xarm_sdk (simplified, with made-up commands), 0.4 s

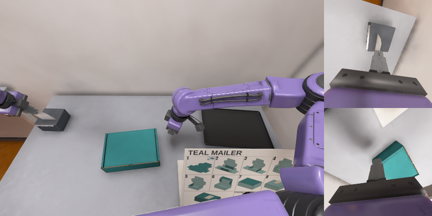R 412 -99 173, 1 17 -98, -85 53 9, 0. L 610 529 186, 29 -5 -96, 94 -17 29, 0. Base. Head -9 53. Camera 124 -11 738, 59 -9 -80, -16 -99 0
right.set_servo_cartesian([411.5, -99.1, 172.8, 174.9, 8.6, -122.7])
right.set_gripper_position(0)
left.set_servo_cartesian([610.0, 529.0, 186.1, 163.1, 0.0, 79.6])
left.set_gripper_position(2)
base.move(0.0, 0.0, 0.0)
head.move(-9.0, 52.9)

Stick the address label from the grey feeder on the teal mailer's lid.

right.set_servo_cartesian([411.1, -99.1, 173.1, 174.9, 8.6, -122.6])
right.set_gripper_position(1)
left.set_servo_cartesian([569.8, 443.3, 210.3, 162.0, -0.1, 80.6])
left.set_gripper_position(0)
base.move(0.2, 0.0, 0.0)
